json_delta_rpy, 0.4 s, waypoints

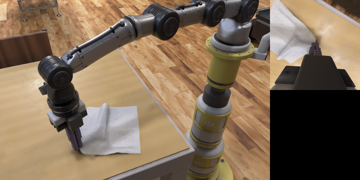R 565 -322 792, -3 2 -100, 90 -43 -4, 2. Camera 891 -15 1312, -72 -30 -62, -38 92 -1

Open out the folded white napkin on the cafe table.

{"arm": {"position": {"x": 0.1, "y": 0.0, "z": 0.2}, "rotation": {"roll": 0.0, "pitch": 0.0, "yaw": -0.1}, "grip": 0.52}}
